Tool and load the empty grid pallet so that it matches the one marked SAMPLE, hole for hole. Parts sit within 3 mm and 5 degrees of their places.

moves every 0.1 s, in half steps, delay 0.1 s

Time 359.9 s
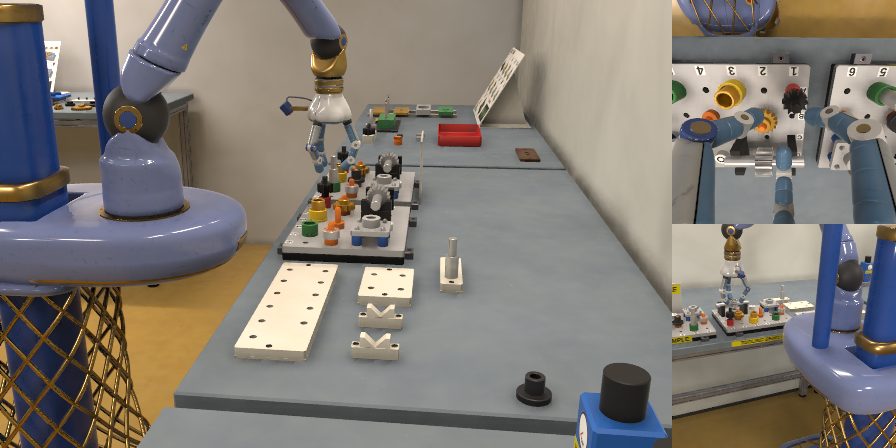C517 R496584624499600499558501581047t500469646i527516646m473515646e457476568

R518500474500470500500
R518500474500470500500
R518500474500470500500
R517502475500470500500
R517502475500472500500
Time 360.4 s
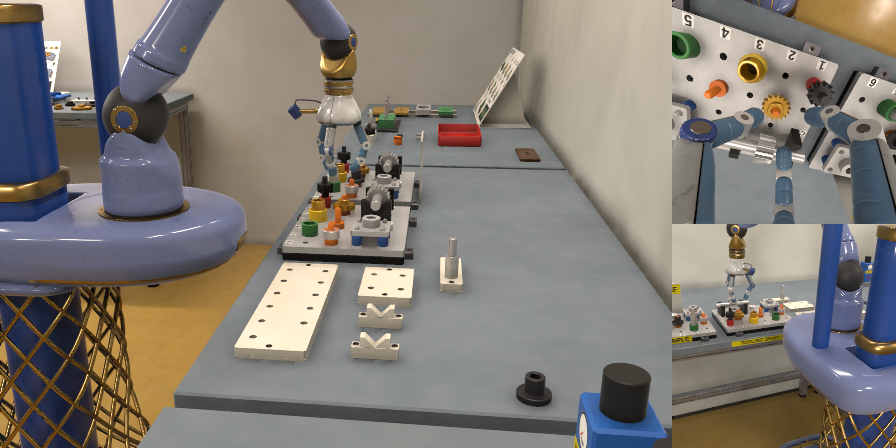C517 R500584616499600499533501594047t500469646i527516646m473515646e459477563

R515500478500472497500
R515498478500472497500
R515498478500474500500
R515500478500476500500e510508477
R513502480500476500500
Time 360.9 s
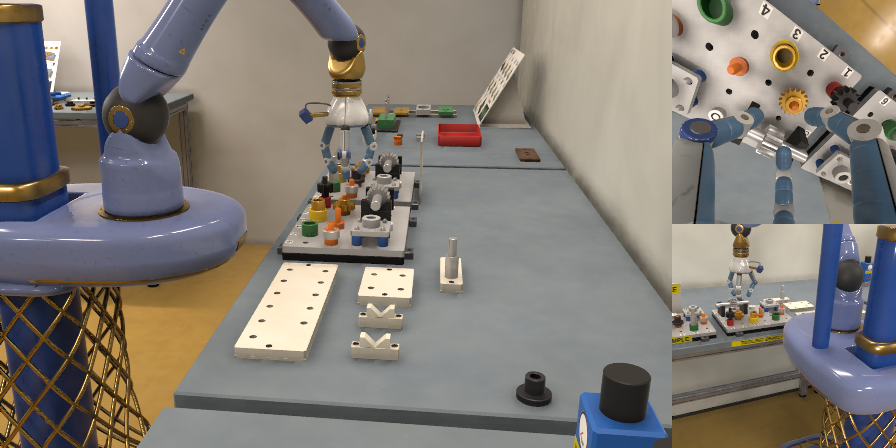C517 R504584610500600499507501600047t500469646i527516646m473515646e460478558

R512502479500478500500
R509500482500480500500
R510500485498480499500
R508500486498484499500
R507500488500486500500
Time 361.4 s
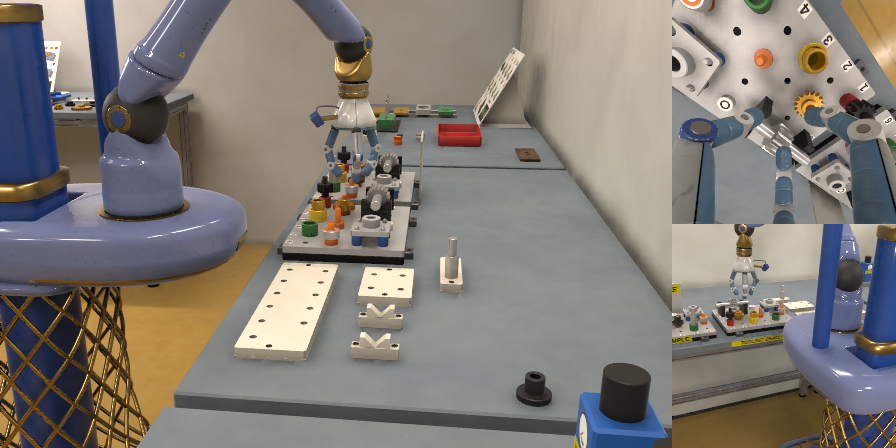C517 R507585605501600499487501599047t500469646i527516646m473515646e462479553

R506500489500488500500
R506500489500490500500
hold
hold
hold
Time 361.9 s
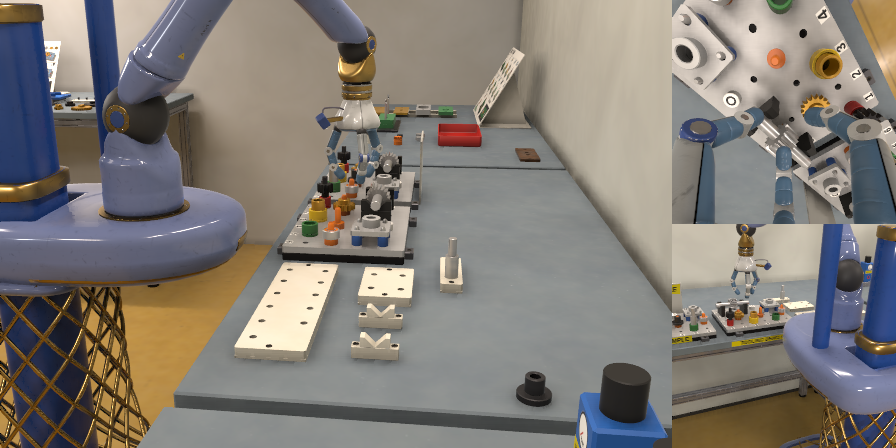C517 R509585603501600499479501598047t500469646i527516646m473515646e462480551

B500498500
B500491500
B501480500
B501470500
B501462499
B501455499
